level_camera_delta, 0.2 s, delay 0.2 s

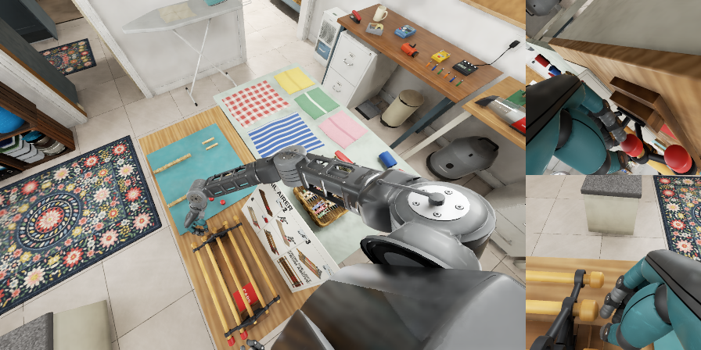R -256 793 100, 36 86 -37, -92 27 -28, 5, tips 15 37 124, 24 56 125, 6 57 125, -10 40 66. L -54 787 -282, -50 -1 87, -78 -43 -45, 10, tips 15 -35 124, 24 -59 125, 6 -60 125, -10 -41 66. Base. Camera 1733, 0 91 42, 100 0 0

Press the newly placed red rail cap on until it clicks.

R500500500500500500501t500500500i499501500m500500499r500500500 L492500513500500500490t500497500i500503500m500504500r500501500 B500500500
